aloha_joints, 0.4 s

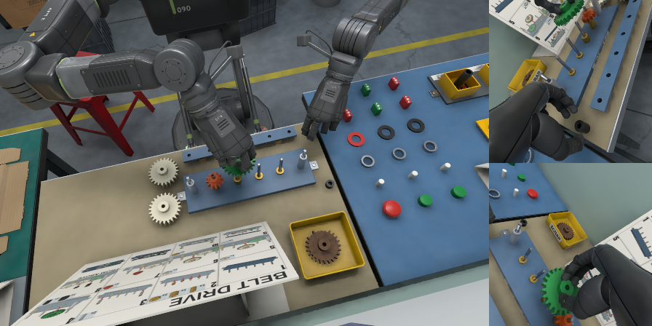R joints 101 25 -82 99 -114 73 -132, 546 3 134, 0 0 -100, 88 48 0, 16, tips 14 30 124, 25 61 125, 6 61 125, -10 42 56, -22 42 51. L joints 80 68 -73 121 75 -57 14, 465 215 51, -1 0 -100, -77 64 0, 34, tips 15 -22 124, 24 -71 125, 7 -71 125, -10 -40 66, -21 -39 60. Torso joints 182. Base. Camera 838 -24 673, -45 6 -89, 23 97 -5
[1.405, 1.184, -1.273, 2.116, 1.314, -0.998, 0.252, 0.35, 0.015, -0.022, 0.124, 0.024, -0.071, 0.125, 0.007, -0.071, 0.125, -0.010, -0.040, 0.066, -0.021, -0.039, 0.060, 1.765, 0.437, -1.428, 1.735, -1.987, 1.272, -2.305, 0.17, 0.014, 0.030, 0.124, 0.025, 0.061, 0.125, 0.006, 0.061, 0.125, -0.010, 0.042, 0.056, -0.022, 0.042, 0.051, 0.182, 0.000, 0.000, 0.000]

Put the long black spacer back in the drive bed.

[1.405, 1.183, -1.273, 2.116, 1.313, -0.998, 0.253, 0.35, 0.015, -0.022, 0.124, 0.024, -0.070, 0.125, 0.007, -0.071, 0.125, -0.010, -0.040, 0.066, -0.021, -0.039, 0.060, 1.759, 0.185, -1.451, 1.519, -2.001, 1.222, -2.354, 0.01, 0.018, 0.055, 0.115, 0.022, 0.048, 0.120, 0.005, 0.050, 0.120, -0.011, 0.042, 0.056, -0.022, 0.042, 0.051, 0.182, 0.000, 0.000, 0.000]
